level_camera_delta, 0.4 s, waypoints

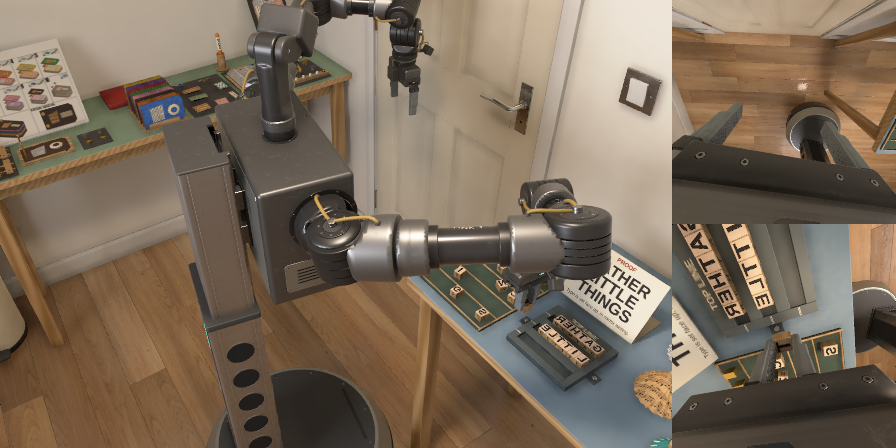R 379 1005 942, 0 100 0, -89 0 -46, 23. L 159 845 1587, 0 100 0, 36 0 -93, 110. Base. Camera 1070, -3 63 78, 100 4 0

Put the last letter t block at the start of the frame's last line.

R543500380499492499477 L500500500 B500500500
